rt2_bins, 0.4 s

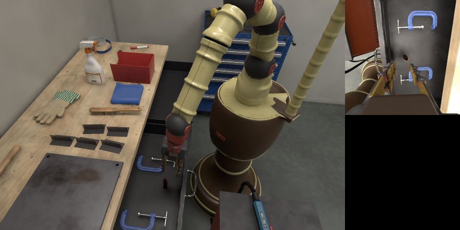R 565 47 115, 7 -6 -100, 71 -70 9, 43. Camera 866 456 928, -43 -57 -70, -80 60 0

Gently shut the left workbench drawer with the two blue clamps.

0 77 173 134 98 99 130 184
